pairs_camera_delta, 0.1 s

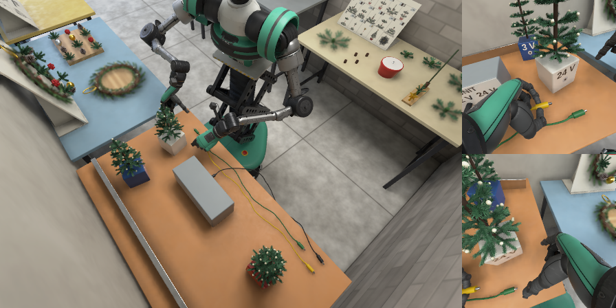R -262 -189 1166, 27 78 57, -96 20 19, 72, tips 15 -12 123, 16 105 124, 6 44 74, -10 40 66, -22 39 60. L -144 -55 1154, -30 16 94, 77 -53 34, 1, tips 18 -34 106, 20 -56 108, 7 -45 63, -10 -42 56, -22 -41 51. Base. Camera 1776, 2 -52 -85

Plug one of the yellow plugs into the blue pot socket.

R: position x=-1 y=+1 z=+0 grip=+1 thumb thumb_x=+0 thumb_y=+0 thumb_z=+0 index index_x=+0 index_y=+0 index_z=+0 middle middle_x=+0 middle_y=+0 middle_z=+1 ring ring_x=+0 ring_y=+0 ring_z=+0 little little_x=+1 little_y=+0 little_z=+0 | L: position x=+2 y=+0 z=-1 rotation rx=+0.0 ry=-0.3 rz=-0.4 grip=-1 thumb thumb_x=+1 thumb_y=-8 thumb_z=-4 index index_x=+1 index_y=+8 index_z=-5 middle middle_x=+0 middle_y=+0 middle_z=+0 ring ring_x=+0 ring_y=-2 ring_z=-1 little little_x=+0 little_y=+0 little_z=+0 | base forward=+0 left=+0 turn_left=+0.0
